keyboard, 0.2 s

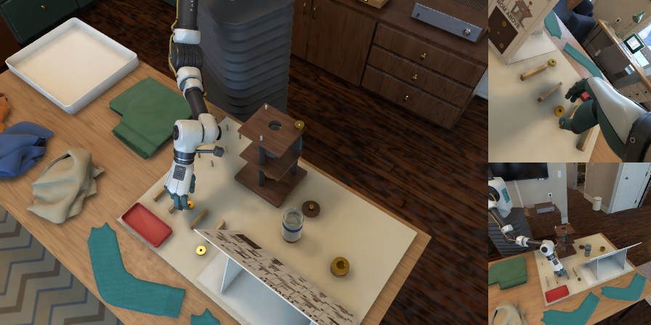R -209 1130 643, 1 100 1, -32 2 -95, 42, tips 15 18 124, 23 75 126, 6 75 126, -10 41 66, -22 39 60. Base. Camera 1199, -3 83 56, 100 3 0

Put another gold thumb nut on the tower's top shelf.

> a4 f6
